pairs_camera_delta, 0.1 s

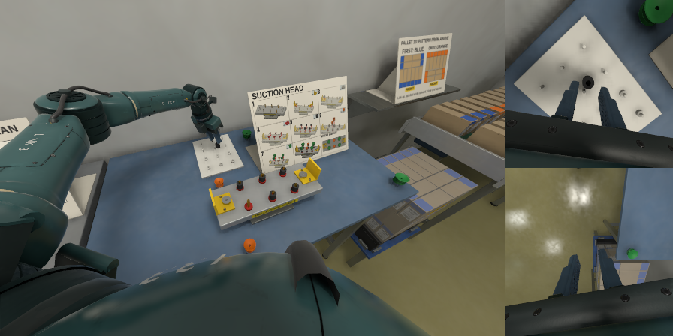R 480 4 242, 0 69 72, -58 -59 57, 29. L -159 -124 716, 13 53 84, 85 38 -37, 31. Base. Head 15 46. Camera 1339, 0 -69 -72

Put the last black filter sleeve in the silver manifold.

R: position x=+0 y=+0 z=+0 | L: position x=+1 y=+5 z=+8 rotation rx=+0.0 ry=-0.1 rz=+0.0
